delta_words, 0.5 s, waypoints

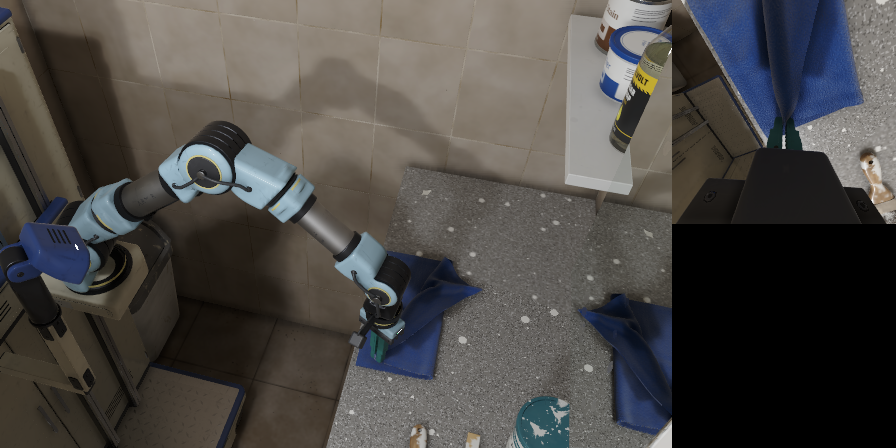R 93 1107 671, -1 100 0, 73 1 -68, 4. Camera 2045, 1 73 68, 100 -1 0

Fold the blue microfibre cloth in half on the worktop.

R up 17 near 5 tipaway 0 close 3
